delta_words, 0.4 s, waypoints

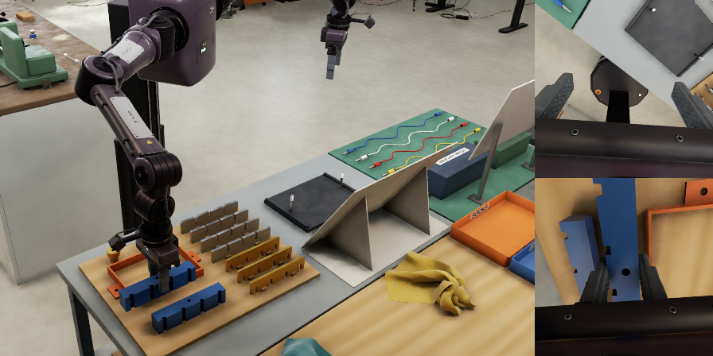R -201 872 963, 0 100 0, -62 0 78, 30. L 222 585 1595, 0 100 0, -26 0 -97, 110. Base. Camera 962, 2 52 85, 100 -5 0

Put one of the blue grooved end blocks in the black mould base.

R up 7 away 2 tipaway 0 close 29 L away 1 tipaway 0 B500500500
